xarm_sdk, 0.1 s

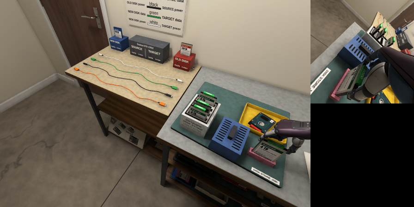R 463 -284 110, 0 0 -100, 34 94 0, 43, tips 12 1 105, 13 78 106, 6 37 57, -8 34 51, -18 33 46. Base. Camera 129 18 550, 67 19 -72, 26 -96 0
arm.set_servo_cartesian([463.3, -283.7, 109.6, 179.8, -0.1, 160.4])
arm.set_gripper_position(459)
arm.move_thumb(12.4, 1.1, 104.7)
arm.move_index(13.0, 77.5, 105.8)
arm.move_middle(5.6, 36.8, 57.0)
arm.move_ring(-8.4, 33.8, 51.1)
arm.move_little(-17.6, 33.5, 46.5)
base.move(0.0, 0.0, 0.0)

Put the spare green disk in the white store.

arm.set_servo_cartesian([463.5, -282.8, 117.0, 179.8, -0.1, 160.4])
arm.set_gripper_position(301)
arm.move_thumb(13.5, 25.7, 103.7)
arm.move_index(14.4, 54.7, 104.7)
arm.move_middle(5.6, 36.8, 55.7)
arm.move_ring(-8.4, 33.8, 49.8)
arm.move_little(-17.5, 33.0, 45.7)
base.move(-0.1, 0.0, 0.0)
